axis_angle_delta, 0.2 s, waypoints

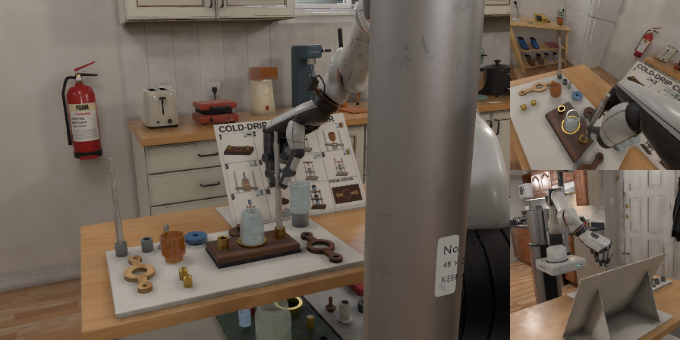R 707 -70 177, -15 25 -96, 88 47 -1, 0, tips 22 50 176, 24 77 178, 9 64 89, -14 61 79, -31 60 72. Camera -254 313 466, 92 -31 -25, -33 -94 -4

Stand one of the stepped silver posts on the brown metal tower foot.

position: -0.1 0.0 -0.5; thumb: 0.2 1.0 -0.3; index: 0.2 -1.1 -0.4; middle: 0.0 0.0 0.0; ring: 0.0 0.0 0.0; little: 0.1 0.0 0.0
